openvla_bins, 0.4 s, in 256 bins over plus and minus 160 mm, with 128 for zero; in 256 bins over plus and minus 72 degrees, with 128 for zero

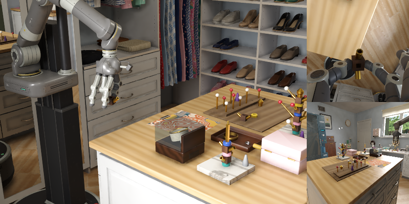R -180 -21 1792, -1 96 29, -45 26 -86, 23, tips 0 -24 176, 30 95 176, 0 22 178, -30 95 176. Base. Camera 823, -2 -94 -34

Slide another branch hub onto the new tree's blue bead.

128 128 128 128 128 128 15 128 128 128 128 128 128 128 128 128 128 128 128 226 138 150
